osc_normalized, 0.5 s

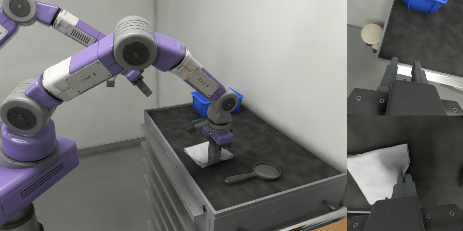R 327 -581 17, 8 9 -99, -64 -75 -12, 4. L 512 -235 134, 43 -38 -82, -66 -76 0, 30. Camera -426 -787 547, 82 38 -44, 41 -91 -1

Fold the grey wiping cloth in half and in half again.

[0.002, 0.010, 0.060, 0.072, -0.060, -0.020, 0.99, 0.000, 0.000, 0.000, 0.000, 0.000, 0.000, 0.35]
